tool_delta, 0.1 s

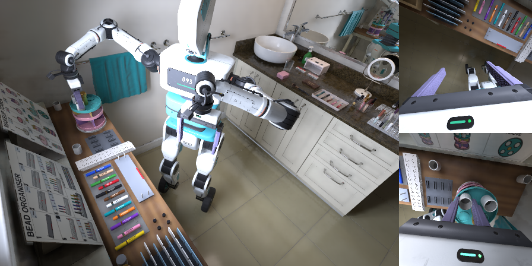R -563 778 985, 0 100 0, -59 0 81, 38. L 54 608 588, 0 100 0, -92 0 39, 128. Base. Camera 961, 7 68 73, 99 -10 0

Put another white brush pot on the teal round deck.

R500500500500500500516 B500500500
